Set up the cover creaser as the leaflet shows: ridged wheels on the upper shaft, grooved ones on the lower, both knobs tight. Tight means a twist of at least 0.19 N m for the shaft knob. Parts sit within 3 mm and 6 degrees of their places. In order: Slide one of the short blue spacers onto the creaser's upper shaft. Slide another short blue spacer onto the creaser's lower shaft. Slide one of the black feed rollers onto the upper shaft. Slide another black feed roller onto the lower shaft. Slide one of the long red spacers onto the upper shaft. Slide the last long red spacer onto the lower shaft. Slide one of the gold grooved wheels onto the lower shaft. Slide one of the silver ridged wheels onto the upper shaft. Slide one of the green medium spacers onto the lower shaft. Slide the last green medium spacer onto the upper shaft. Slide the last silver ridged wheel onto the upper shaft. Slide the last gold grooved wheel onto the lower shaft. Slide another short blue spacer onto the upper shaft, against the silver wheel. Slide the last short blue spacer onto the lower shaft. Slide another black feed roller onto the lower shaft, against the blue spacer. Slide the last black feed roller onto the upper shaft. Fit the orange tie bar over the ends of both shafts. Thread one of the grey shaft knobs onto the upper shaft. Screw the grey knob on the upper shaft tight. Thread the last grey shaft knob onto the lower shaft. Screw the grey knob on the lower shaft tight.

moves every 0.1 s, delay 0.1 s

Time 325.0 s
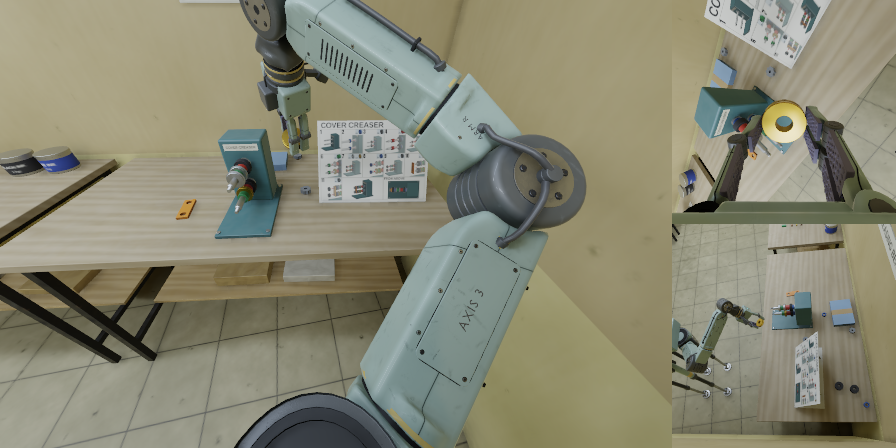C540 R475544382492584554555549432052e549535309 E488540

R484523495511495490500e500524516
R484525495511495489500
R483524495511494489500
R483523495511494490500
R483524495511494490500e497504505
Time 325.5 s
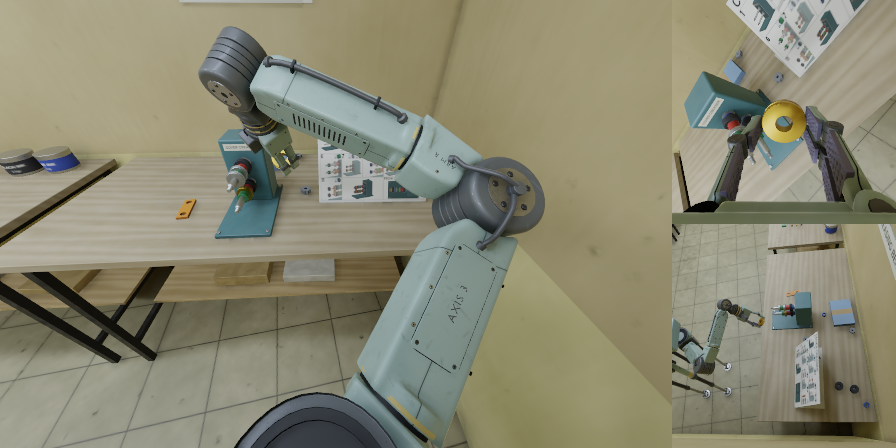C540 R467556380500572569570549448052e549541313 E488540

R484524497511495490500e494513512
R484524497511495490500
R483524496511494490500
R483523495512494489500
R483522495512494489500
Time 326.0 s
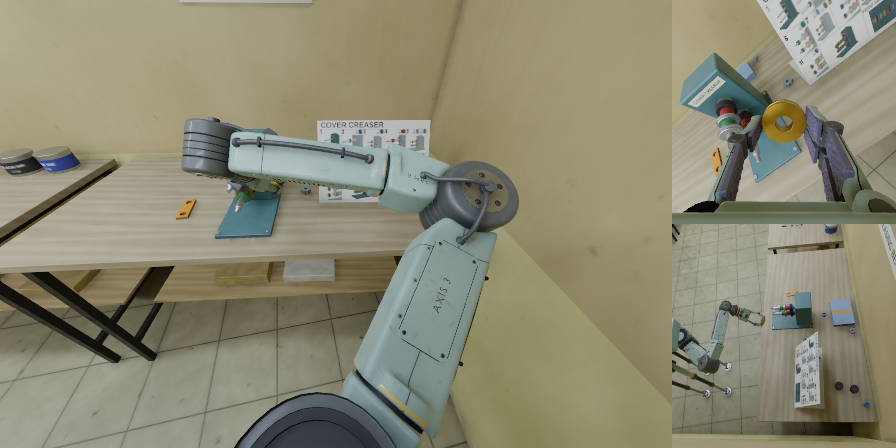C540 R458569378505556583583544465052e545544318 E488540

R483524495511495489500e485503511
R484525496511495490500e484514516
R484525496511494490500
R484523496511494490500
R483523495512494489500
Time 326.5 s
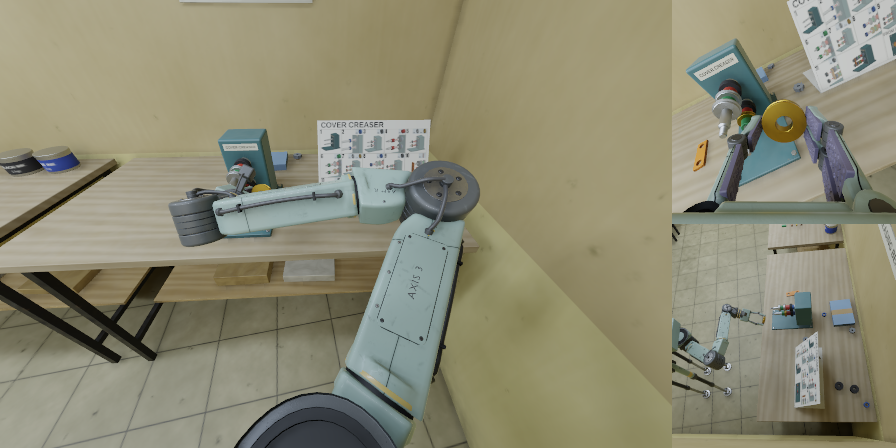C540 R450582376505537593593533482052e536547324 E488540

R483523496511495490500
R482524496511495489500
R481523496511495489500
R477522497511494489500
R474521499511494490500
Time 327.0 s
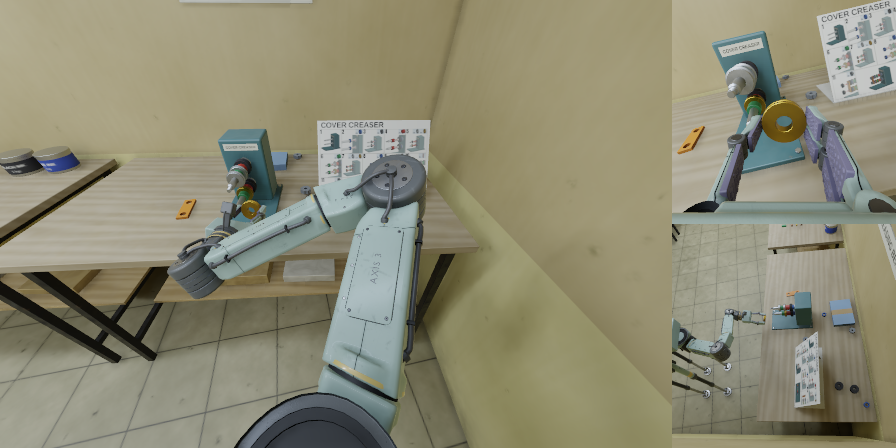C540 R440593375501517599599516496052e521548331 E488540

R471520502511495490500
R470517503511495490500
R474512503509496492500
R483507502505497495500
R493503501
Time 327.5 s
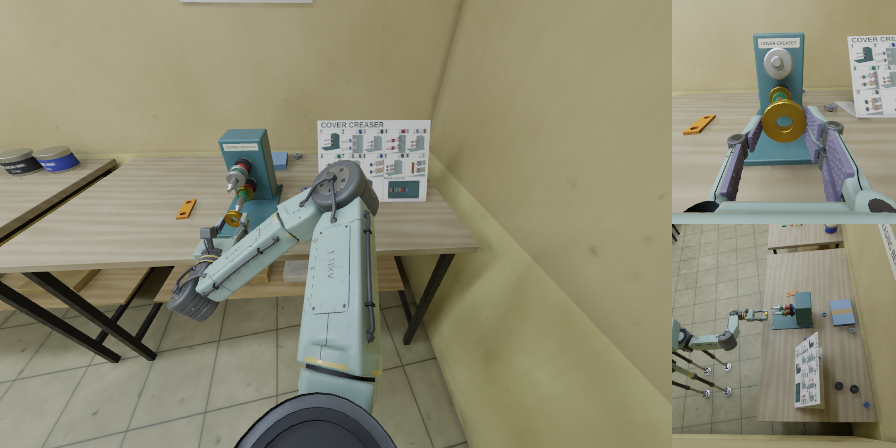C540 R426601376494500600600501506052e504553335 E488540

hold
hold
R500499500501500500500
hold
hold
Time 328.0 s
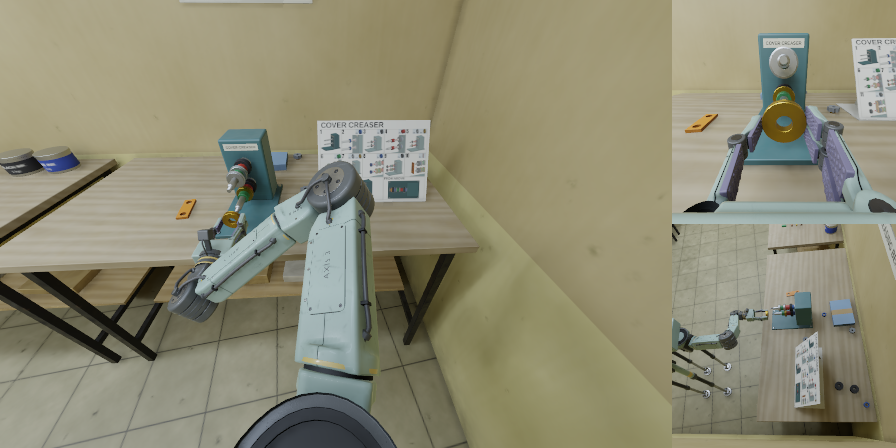C540 R426601376494500600600501506052e503553335 E488540

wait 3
R500500502
R500501504
R499501506
R499501506
R499500506
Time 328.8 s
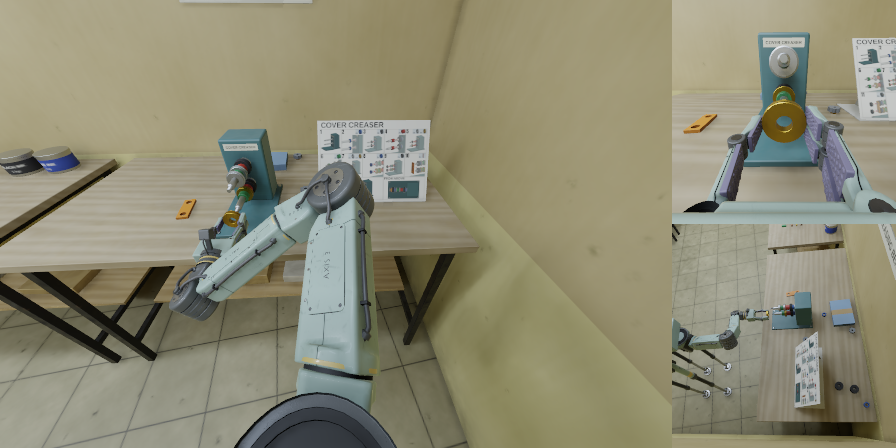C540 R426602378494500600600501506052e503553335 E488540

R500501505500500499500
R500500506
R500500506
R500499506
R500500506
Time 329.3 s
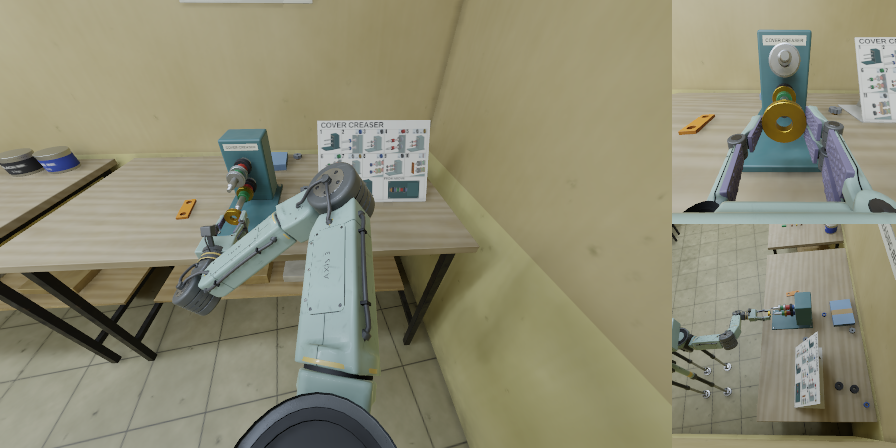C540 R426602381494500600600500506052e504553335 E488540

R499500506
R499500506
R499499505
R500499506
R500499506
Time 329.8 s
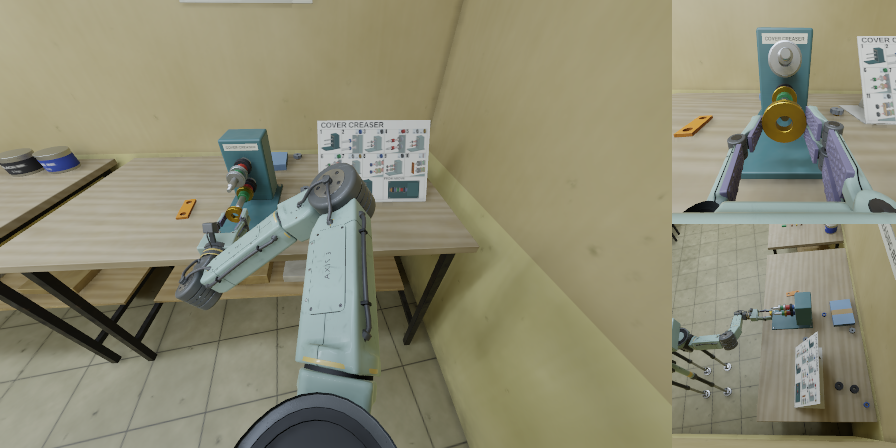C540 R425602384494500600600500506052e504554335 E488540

R500500506
R500500505
R500499506
R500499506
R499499506
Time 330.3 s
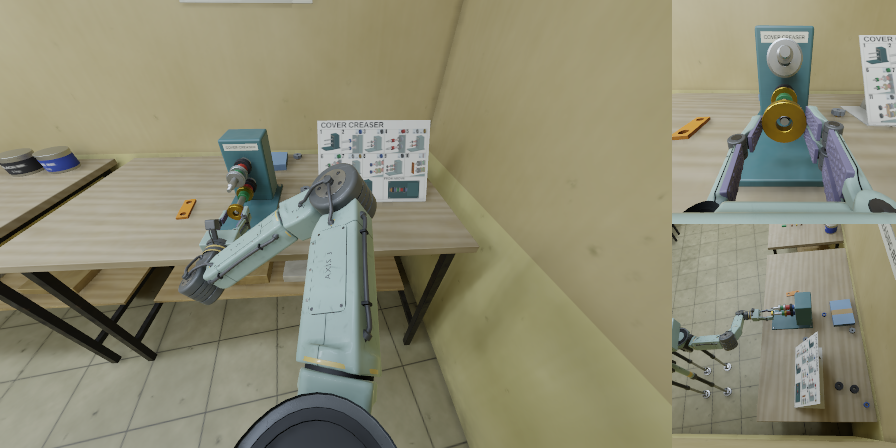C540 R425602387494500600600500506052e505554335 E488540

R499499506
R499499506
R500500506
R499501507
R499501506e499497499
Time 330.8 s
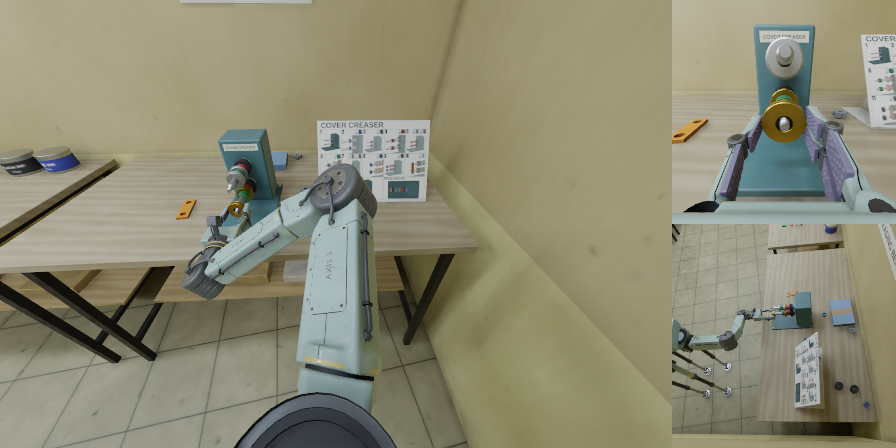C540 R425602390494500600600500506052e505554336 E488540

R499501506
R499501506
R499501507
R499501507
R499501507
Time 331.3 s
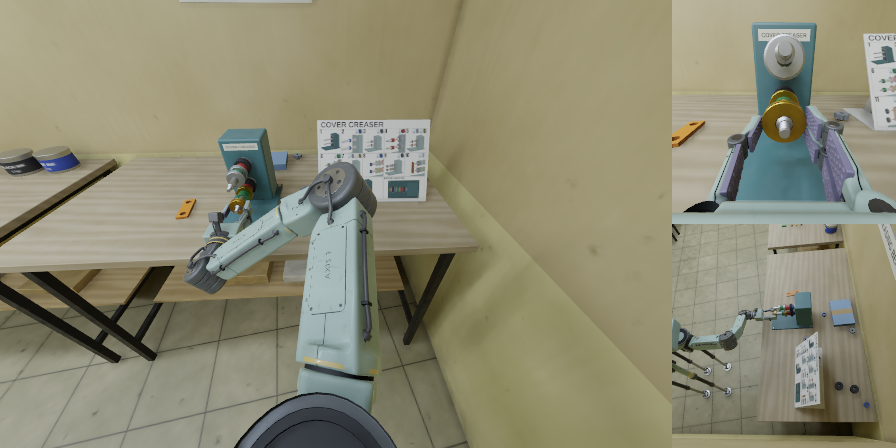C540 R425602393494500600600500506052e504553335 E488540

R499501506
R499501506e504505502
R500501507
R499501507e505507502
R499501506
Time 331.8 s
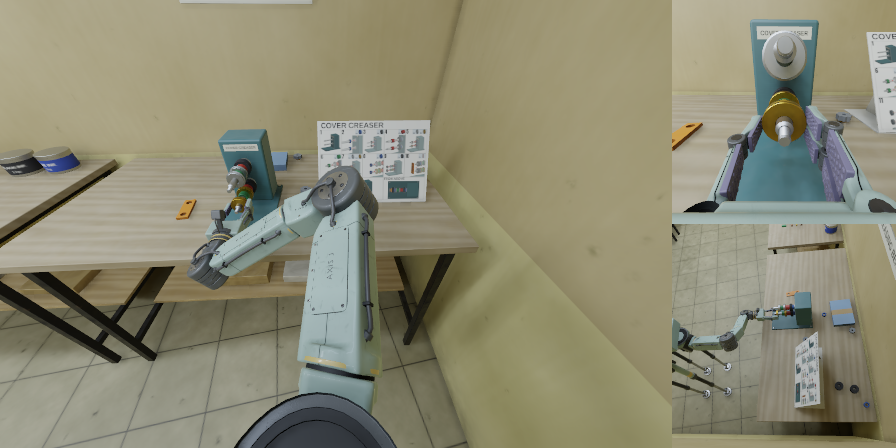C540 R425602397494500600600500506052e506556336 E488540

R499501506
R499501507e504506501
R499501507
R499501506
R500501506
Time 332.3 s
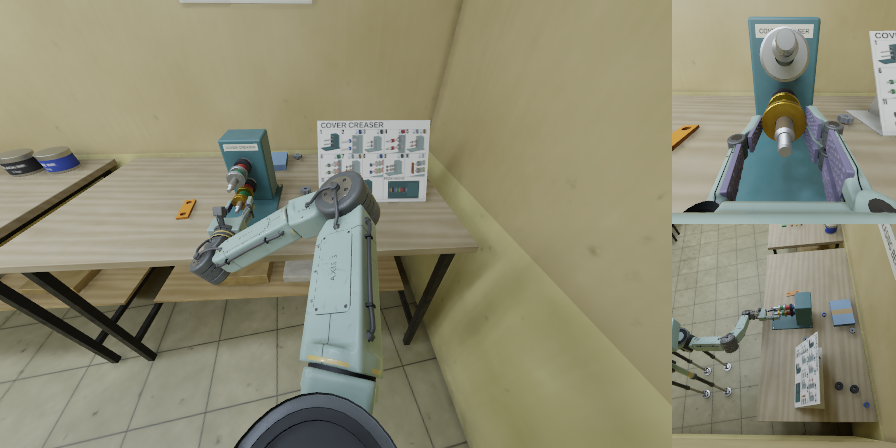C540 R425602400494500600600500506052e507558336 E488540

R500501505
R500501506
R500501507
R499502507
R499502506
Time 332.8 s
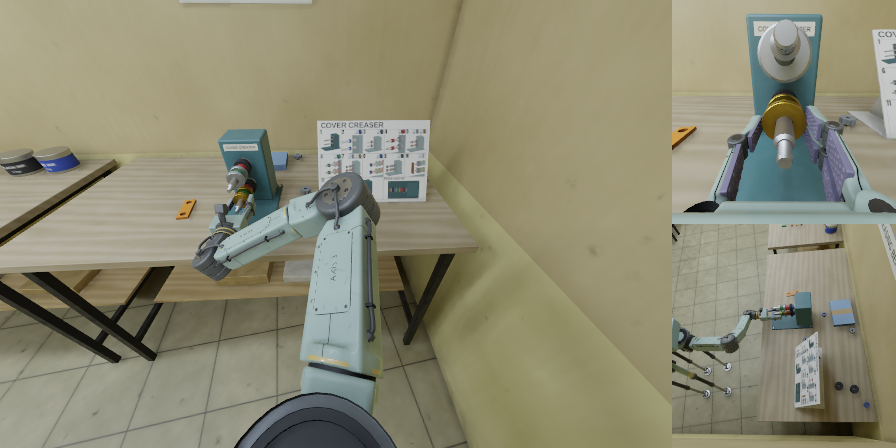C540 R425602403494500600600500506052e507558337 E488540

R499501507
R500501501
hold
hold
hold
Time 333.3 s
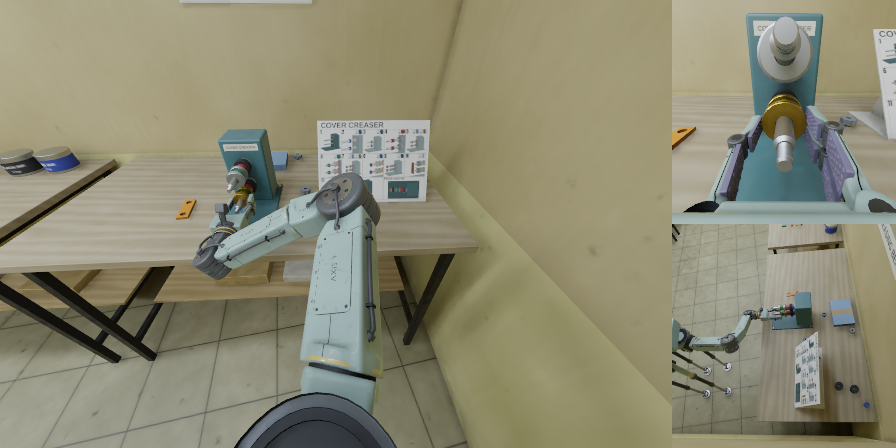C540 R424602403494500600600500506052e507558337 E488540

hold
hold
R500500500
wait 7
R500500500500500500517
hold
hold
hold
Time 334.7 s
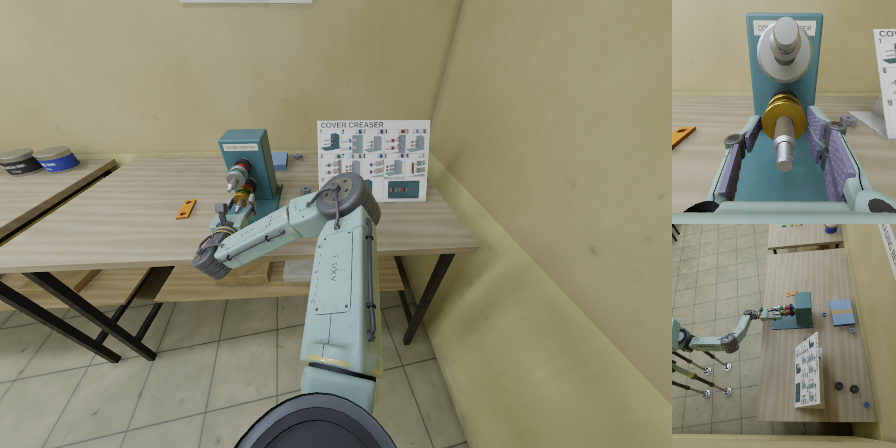C540 R425602402494500600600500506064e507558336 E488540

hold
hold
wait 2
R500501492
R501501482
R501501469
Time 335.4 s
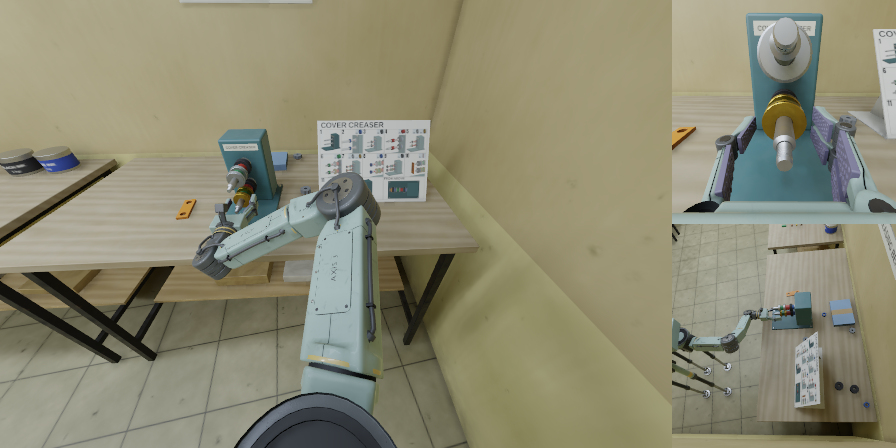C540 R425602400494500600600500506070e507558336 E488540

R502500462499500501500
R502500457
R503500458e496497500
R502500468
R501500480
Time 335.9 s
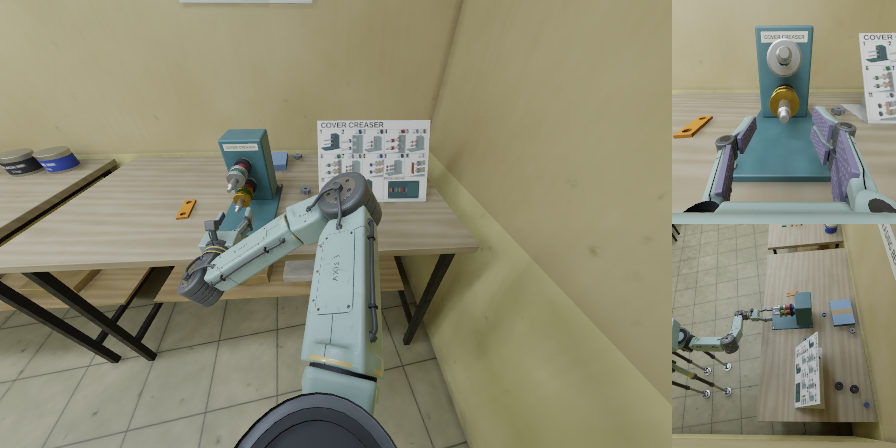C540 R426602381493501600600501507070e507557336 E488540

R501501490
hold
hold
hold
R502492499498501502500
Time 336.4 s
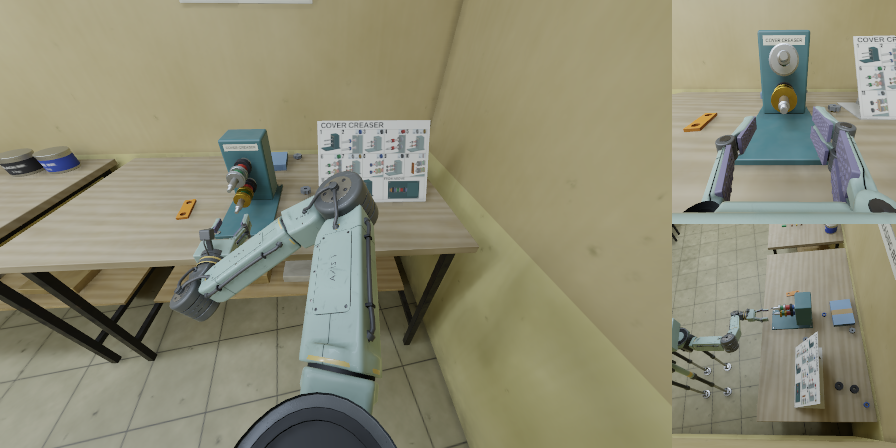C540 R426603377494501600600501506070e506558336 E488540

R505484497495502504500
R508474495492504507500
R509470493489506509503
R509469494488507511503
R508472495488506511496
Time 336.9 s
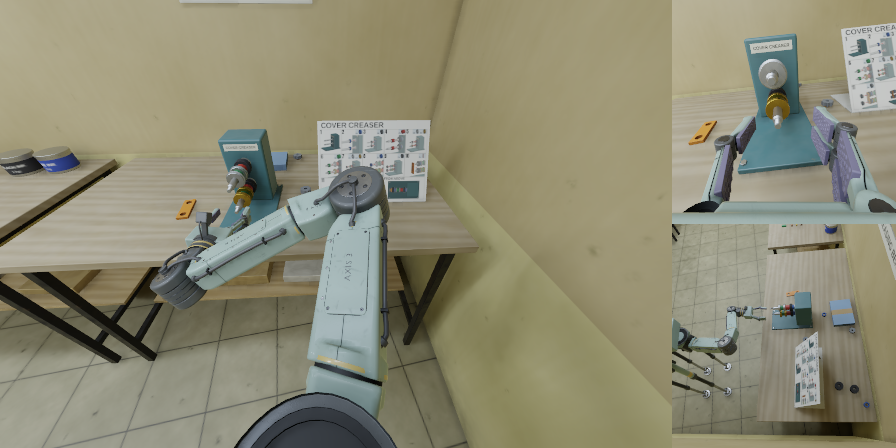C540 R430589374501518598599516496073e513554334 E488540

R507475499489506511500
R505477501489507511493
R504478502488507510500e505499498
R505477501488506511500
R506477501488506511500e505490496
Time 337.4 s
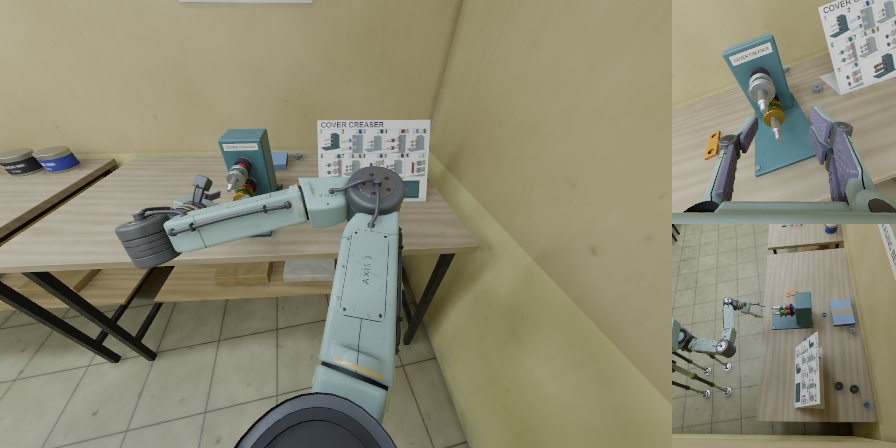C540 R433576374506539592593532480065e518553333 E488540

R505477500488507511497e504484495
R504477500489507510500
R505479500489506510500e502495497
R506478501488506511500e504490496
R506478501488507511497e504484493
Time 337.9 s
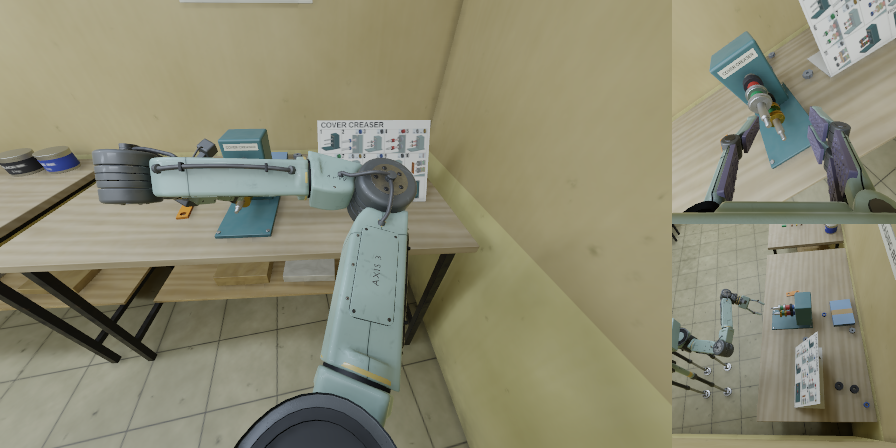C540 R436567374507557582584542464062e520549331 E488540

R505477500488507511500
R504479500488506510500
R505477500488506511500
R505477500489506510497e498494498
R505476500489506511500e499487495
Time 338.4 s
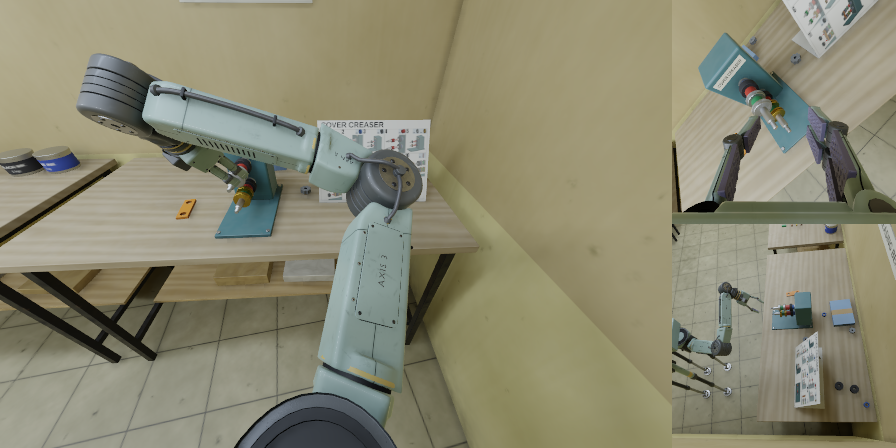C540 R438555374503574567570547445056e519545330 E488540

R504477500488507511500e500483492
R504478500488507511500
R504479500489506510500
R503484500492504507500
R502490500495503505503
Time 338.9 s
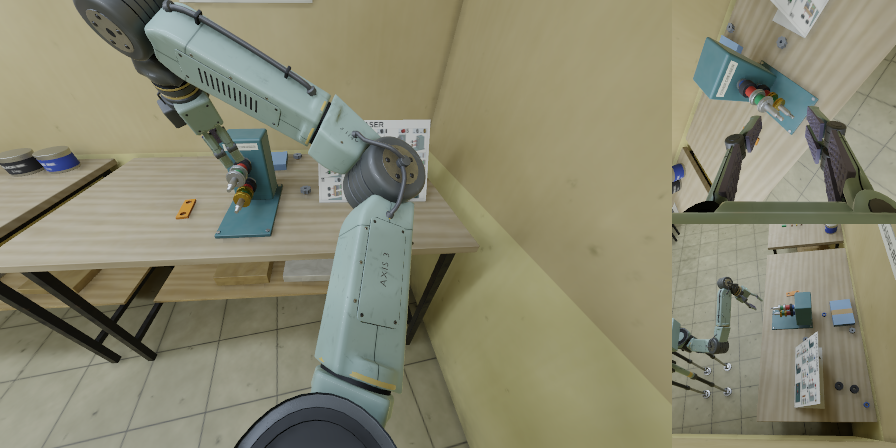C540 R440543374495586551554545429056e518540328 E488540

R501495500
R500499500499501501496
hold
hold
hold
R500500500500500500504
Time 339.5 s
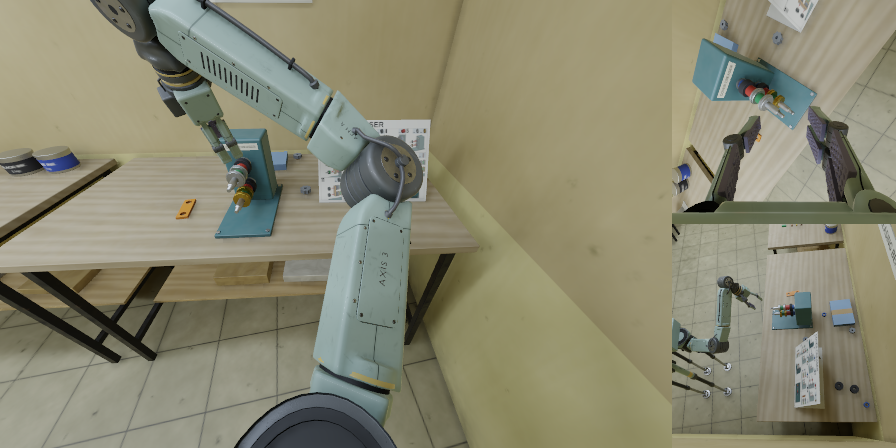C540 R440543374494587549552545428059e517540328 E488540

hold
R500500500500500500515
hold
hold
R500500500500500500494
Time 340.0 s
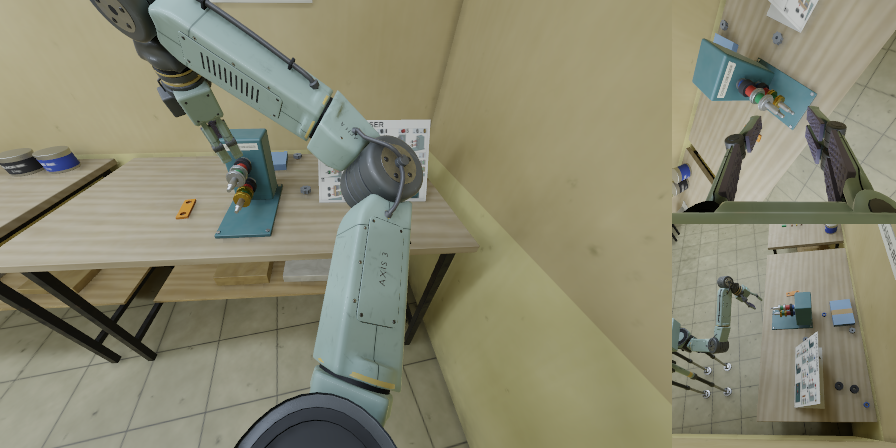C540 R440543374494587549552545428064e517540328 E488540

hold
hold
hold
B504499500
B511498500
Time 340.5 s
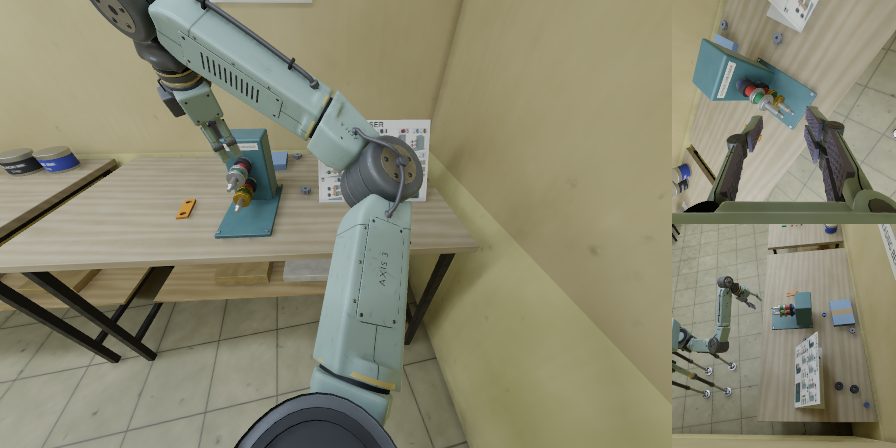C540 R440543374494587549552545428054e517540328 E488540

B521497500
B530495500
B538494500
B545493500
B553491500
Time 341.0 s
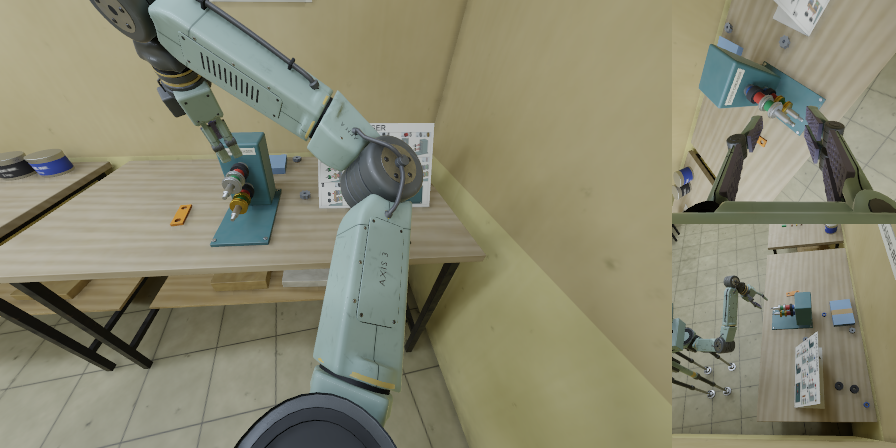C540 R440543374494587550552545428054e517540331 E488540

B559490500
B564489500
B568489500
R500501501 B571489501
B573488501
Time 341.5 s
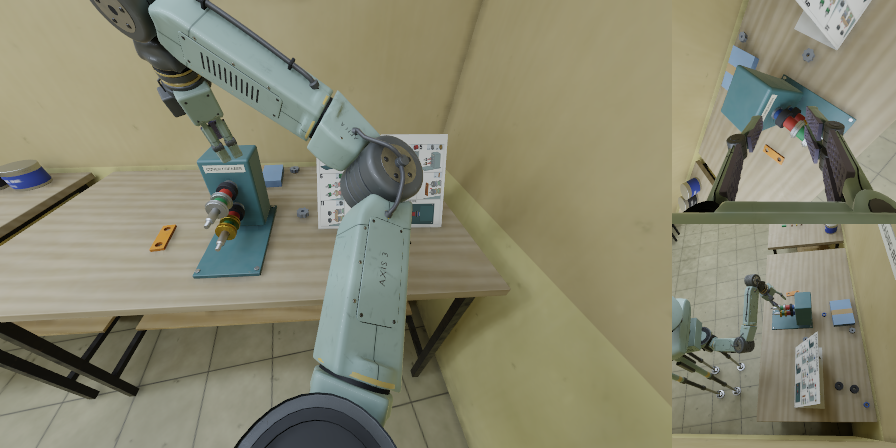C540 R440543374494587549552545428054e517540332 E488540

B574488500
B572488500
B572488500
B568489500
B565489500
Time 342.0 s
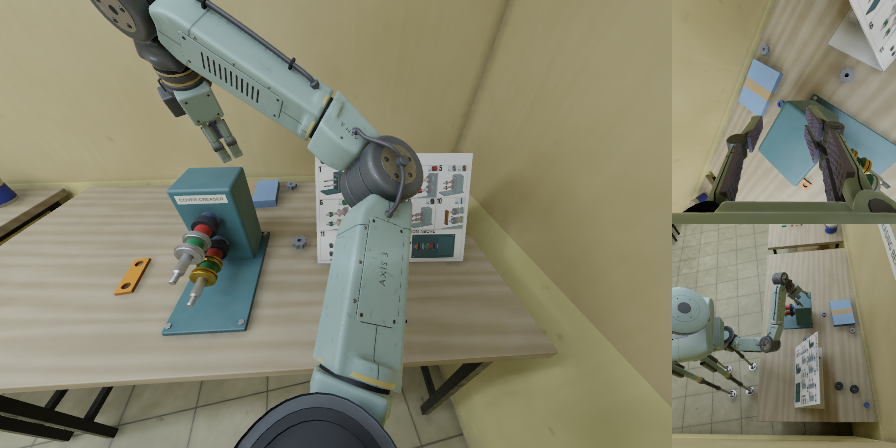C540 R440543374494587549552545428054e517540332 E488540

B559490500
B553491500
B547493500
B540494500
B531495500
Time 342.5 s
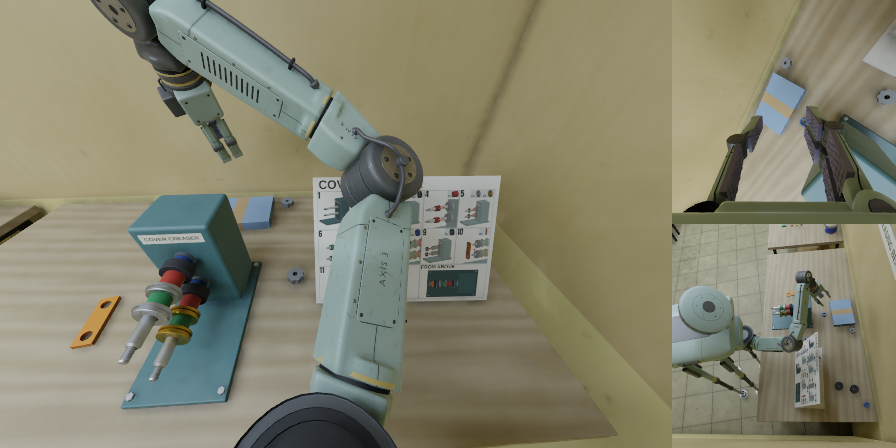C540 R440543374494587549552545427054e517540329 E488540

B523496500
B514498500
hold
hold
hold
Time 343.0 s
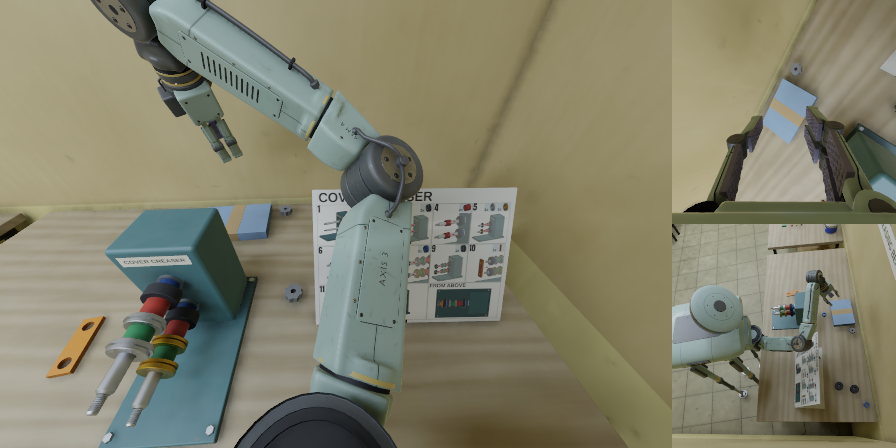C540 R440543374494587549552545428054e517540328 E488540

hold
hold
hold
hold
hold
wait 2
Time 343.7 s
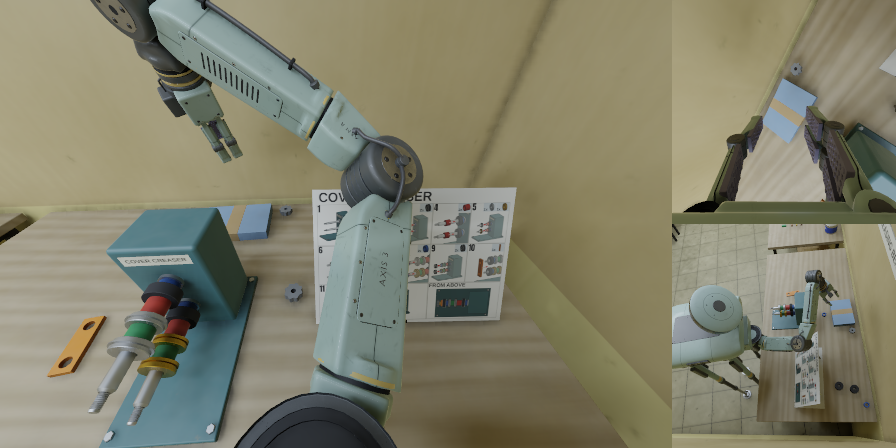C540 R440543374494587549552545428054e517540328 E488540

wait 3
R497504500499498499500
R491512499498495497500e497499501
R483524499496490494500e494498500
R476536497493486492500e491497500
R471548495491482491500e488499502
R469557494489479490500e486498502
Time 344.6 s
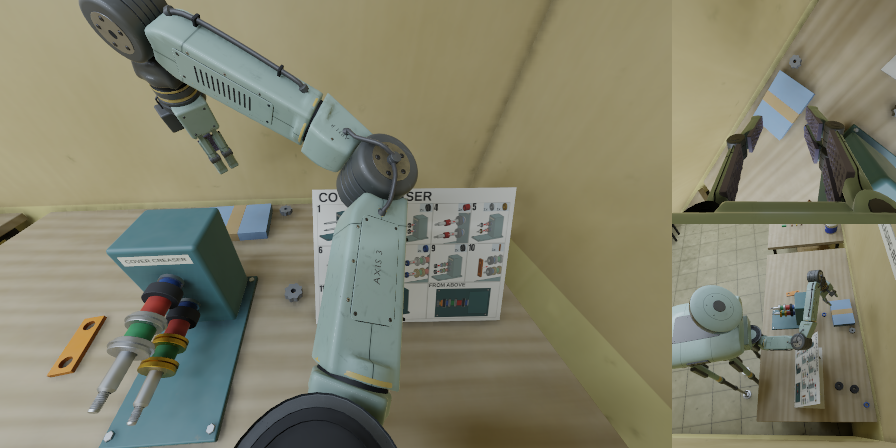C540 R433554373495591542567534434054e513539329 E488540

R471564492487478490500e485498502
R475567490486478492500e484498501
R480568490485479493500e485498500
R486566490486481495500e485498500
R492560492487484496500e487497500
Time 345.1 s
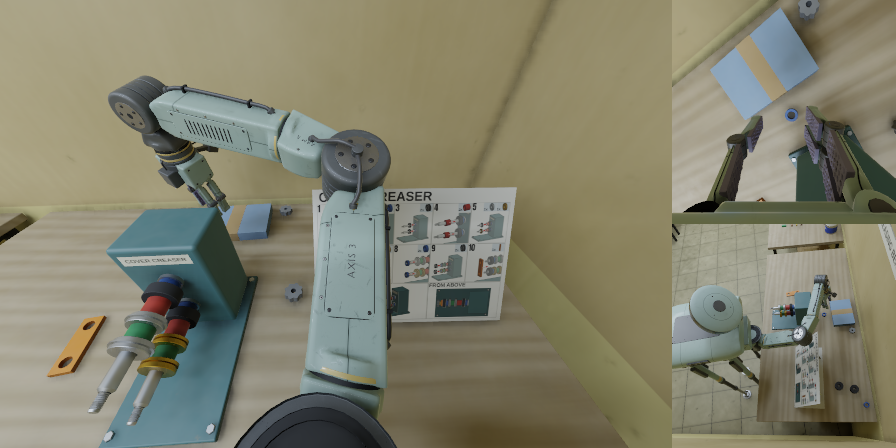C540 R419591368499599516592507462054e505538329 E488540

R497552494489487498500e489498500
R500543496491490499500e491498500
R501535498493493500500e493498499
R502524499495495501500e495498499
R501514500497497501500
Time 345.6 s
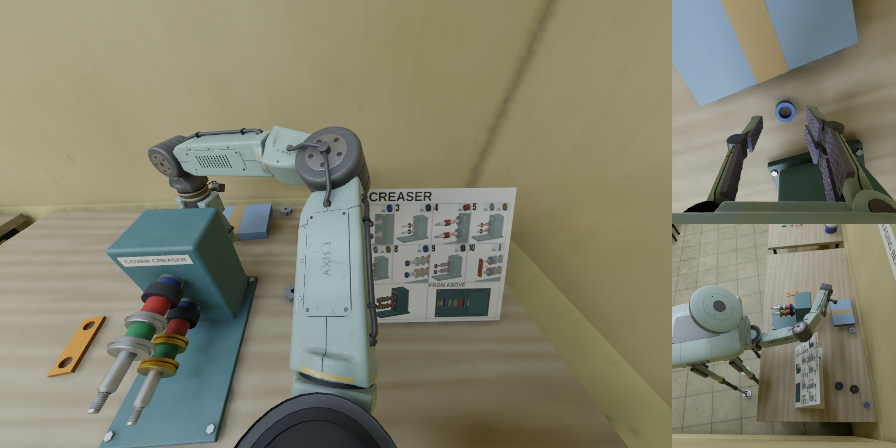C540 R419611367501600502597500476054e500537329 E488540

R501505500
hold
hold
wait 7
R500501500
hold
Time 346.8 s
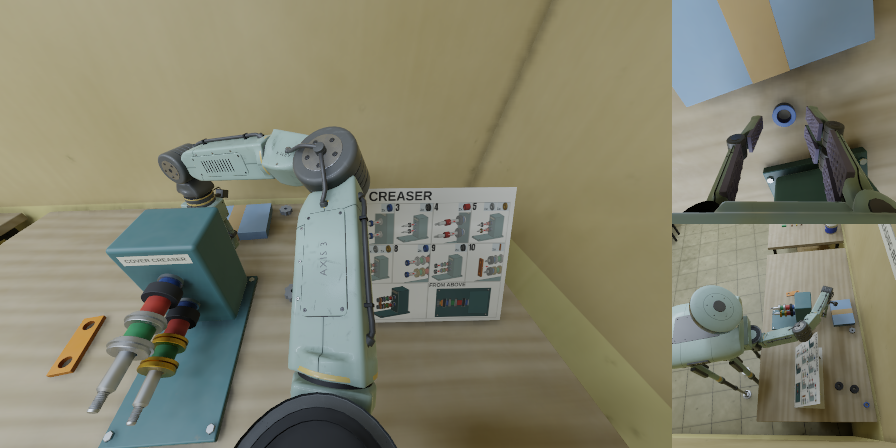C540 R419613367500600500598500478054e500537329 E488540

R500502500
R500503500
R500504500e498502499
R500504500
R500504500e499504499
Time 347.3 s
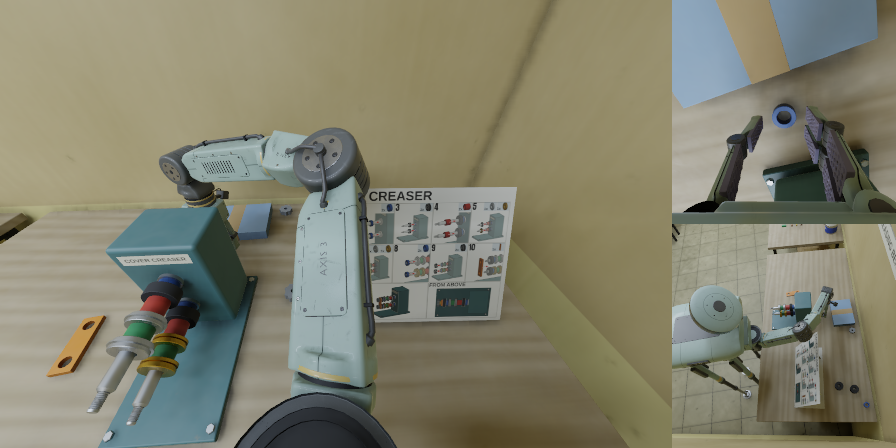C540 R419614367500600500598500478054e500537329 E488540

R500504500
R500505500e499506500
R500505500
R500505500e499506500
R500504500
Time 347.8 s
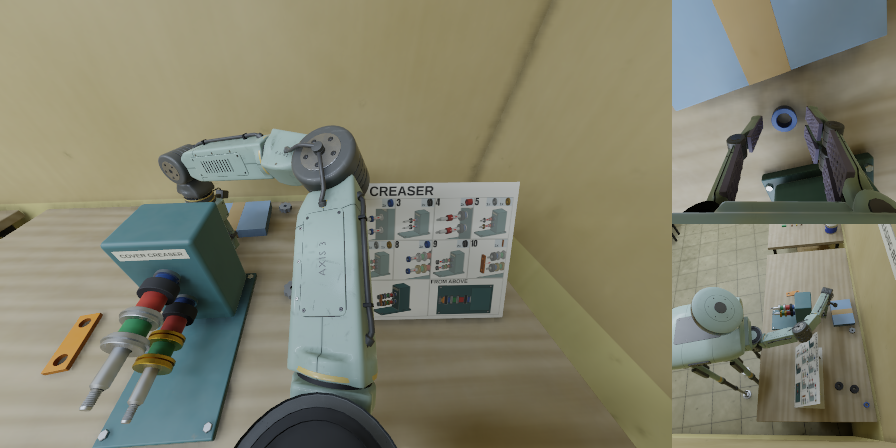C540 R419614367500600500598500478054e500537329 E488540

R500504500e499505500
R500504500
R500504500
R500503500e499503500
hold
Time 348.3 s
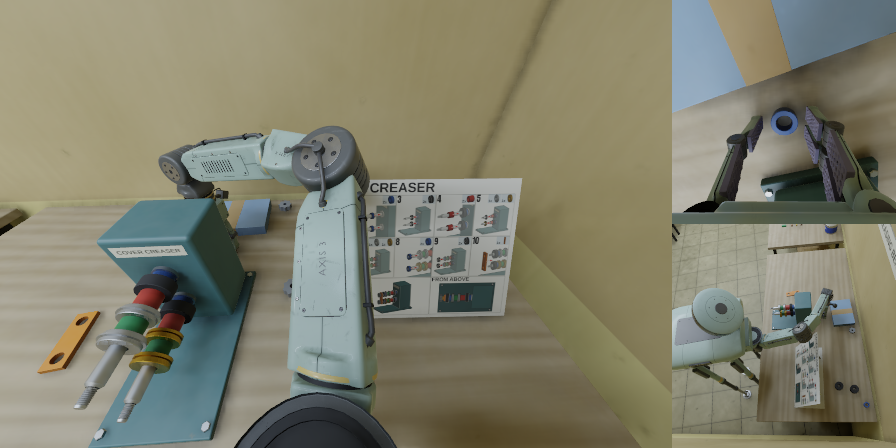C540 R419614367500600500598500478054e500537329 E488540

R500501500
hold
hold
R500500500500500500468
hold
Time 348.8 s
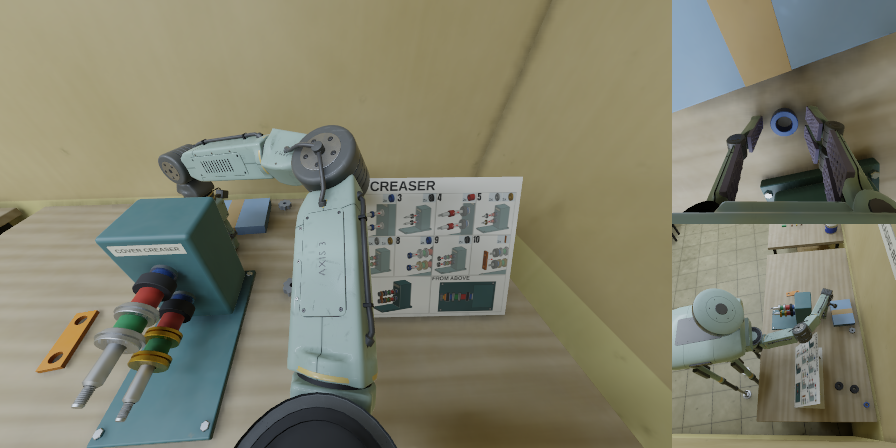C540 R419613367500600500598500478053e500537329 E488540

R500500500
hold
hold
hold
hold
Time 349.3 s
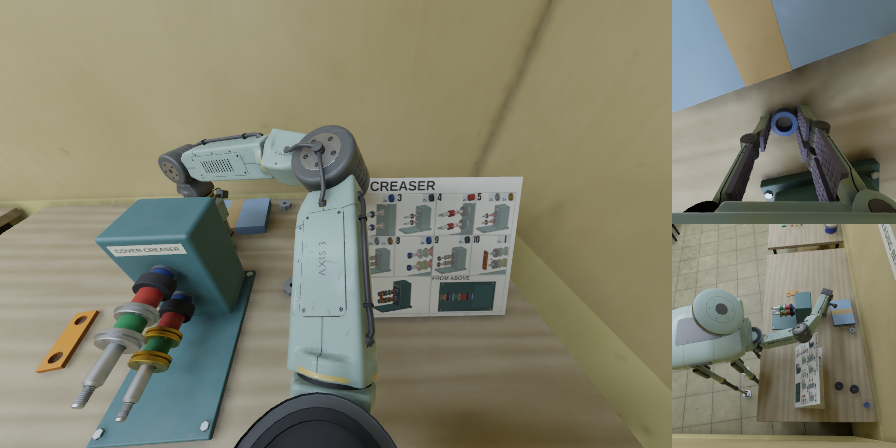C540 R419613367500600500598500478032e500537329 E488540

hold
hold
hold
R500498500
R500493500e499493500
R500485500e499486500
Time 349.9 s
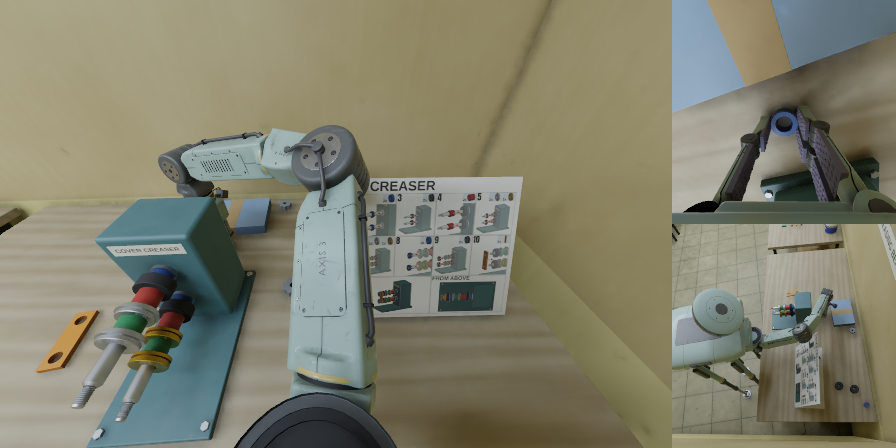C540 R419613367500600500598500478032e500536329 E488540

R500482500e499482501
R500486500e500486501
hold
R500500500
hold
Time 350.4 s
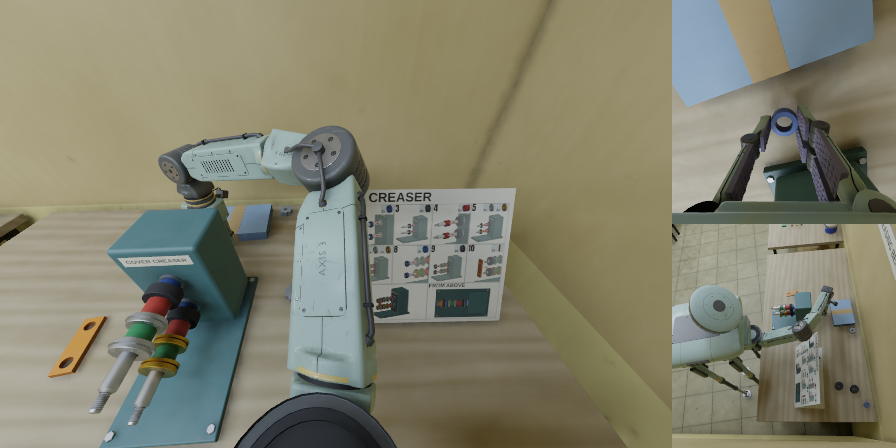C540 R419614367500600500598500478032e500537329 E488540

hold
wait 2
R502496502500501500500
R505488504501504502500e510499499
R510477508503508504500e520498498
R517467512504512506500e529498496
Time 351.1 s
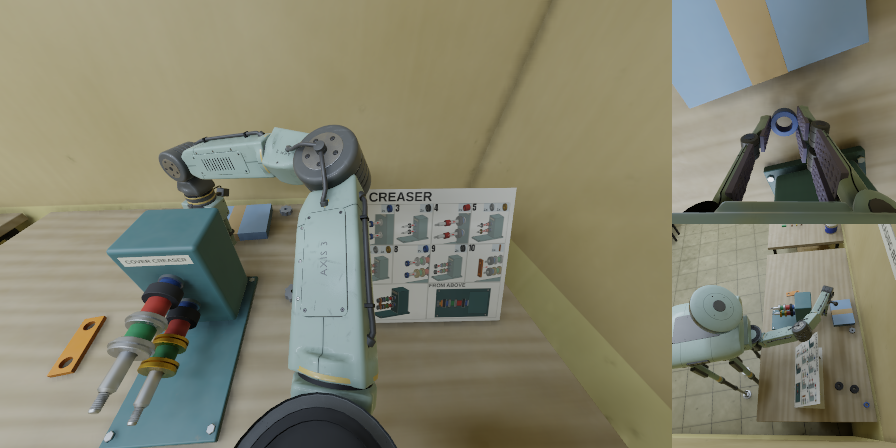C540 R421609368497600502596503473032e504536328 E488540

R523456516505516508500e536497493
R531445519507520509500e543497490
R538438519509522509500e544496487
R546431519511525509500e545495483
R550429516512527508500e542494480
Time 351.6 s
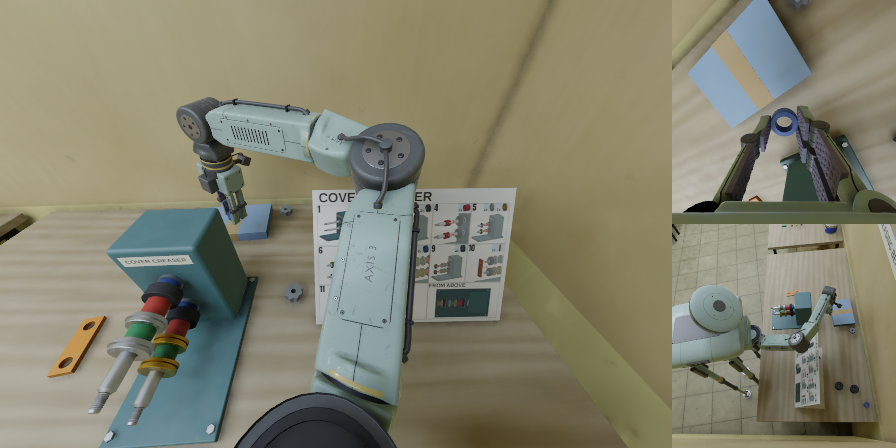C540 R435584376486598517582521446032e525534322 E488540

R555426512513528507500e538492477
R555430506512527505500e532490476
R554436502511526504500e525489477
R547445498510522502500e519488479
R536460497508516501500
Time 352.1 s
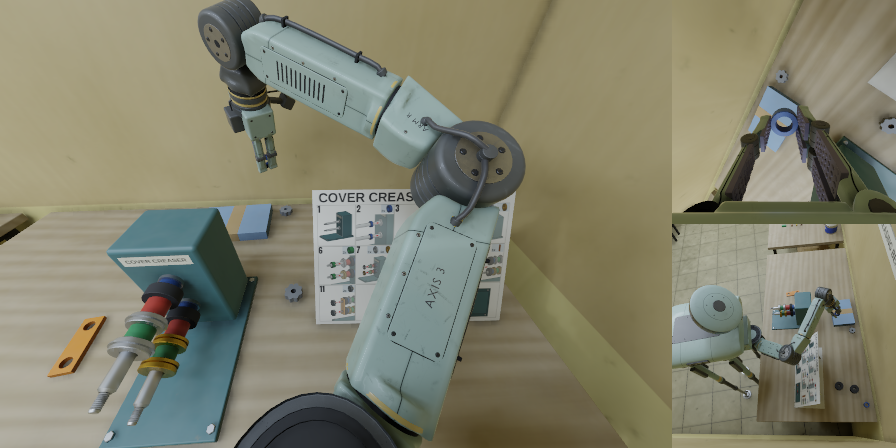C540 R463548380489589544546543423032e541529311 E488540

R521477497505510500500
R508492499e500498498
hold
hold
hold
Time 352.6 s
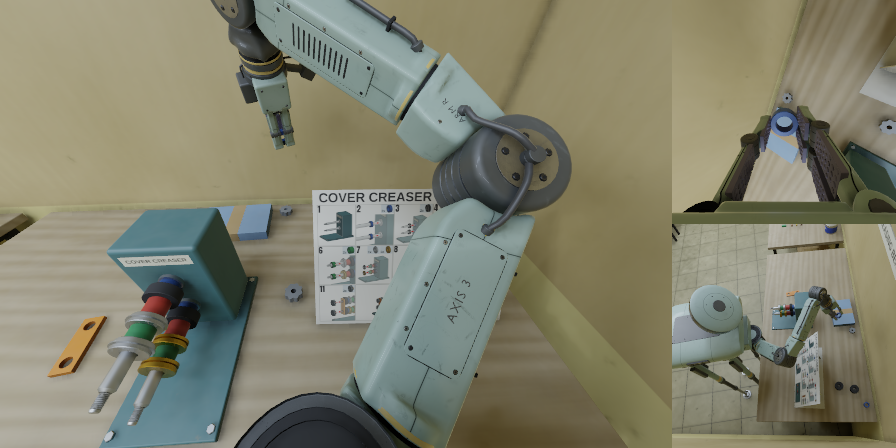C540 R471540379495587550537548420032e543528308 E488540

B499500500
B495501500
B487502500
B477504500
B468505499
